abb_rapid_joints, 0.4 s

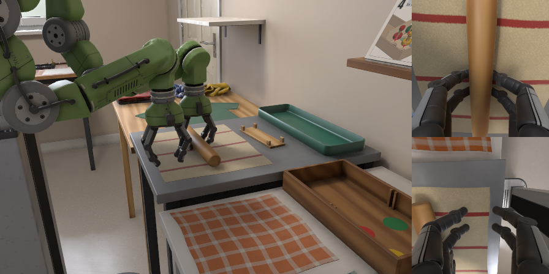R joints -21 -57 58 105 129 135 -30, 267 -127 44, 0 -1 -100, -100 -1 0, 44, tips 18 -30 146, 18 30 147, -18 30 147, -18 -30 147. L joints -34 -10 32 90 122 145 -23, 383 -6 22, 0 0 -100, 100 1 0, 29, tips 18 23 146, 18 -22 146, -18 -22 146, -18 24 146. Torso joints 758. Base. Camera 106 -950 414, 29 89 -36, 95 -32 -2
T_ROB_R: MoveAbsJ [-21.3,-57.5,58.1,105.5,129.3,134.9,-29.6], vmax, fine, tool0;
T_ROB_R: g_MoveTo 43.9;
T_ROB_R: Set_thumb [18.4,-30.1,146.5];
T_ROB_R: Set_index [18.4,29.8,146.8];
T_ROB_R: Set_middle [-18.4,29.8,146.8];
T_ROB_R: Set_ring [-18.4,-29.8,146.8];
T_ROB_L: MoveAbsJ [-34.1,-10.2,32.1,89.5,122.1,144.8,-22.9], vmax, fine, tool0;
T_ROB_L: g_MoveTo 28.8;
T_ROB_L: Set_thumb [18.4,22.6,146.0];
T_ROB_L: Set_index [18.4,-22.1,145.7];
T_ROB_L: Set_middle [-18.4,-21.9,146.1];
T_ROB_L: Set_ring [-18.4,23.6,146.0];
Set_torso [757.6];
Set_base [0.0,0.0,0.0];

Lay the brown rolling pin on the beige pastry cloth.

T_ROB_R: Set_thumb [18.4,-29.5,146.3];
T_ROB_R: Set_index [18.4,30.2,146.9];
T_ROB_R: Set_middle [-18.4,30.2,146.9];
T_ROB_R: Set_ring [-18.4,-30.2,146.9];
T_ROB_L: MoveAbsJ [-34.1,-10.2,31.9,89.6,122.2,144.7,-22.8], vmax, fine, tool0;
T_ROB_L: g_MoveTo 29.9;
T_ROB_L: Set_thumb [18.4,23.6,146.0];
T_ROB_L: Set_index [18.4,-23.4,145.9];
T_ROB_L: Set_middle [-18.4,-23.1,146.2];
T_ROB_L: Set_ring [-18.4,24.8,146.1];
Set_base [0.0,-0.1,0.0];
